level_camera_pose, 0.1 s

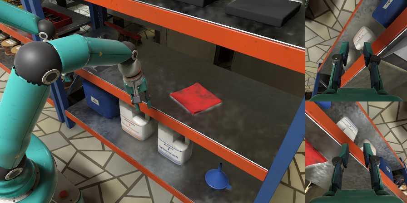R -37 602 716, 19 97 12, -97 21 -15, 30. L -362 610 926, 11 97 21, 11 -22 97, 30. Camera 1278, 0 63 77, 100 0 0
R491651429519597512403521485030 L409652481511597521511478597030

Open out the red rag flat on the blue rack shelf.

R492647431526595517414531459030 L414648485517595527542468585030
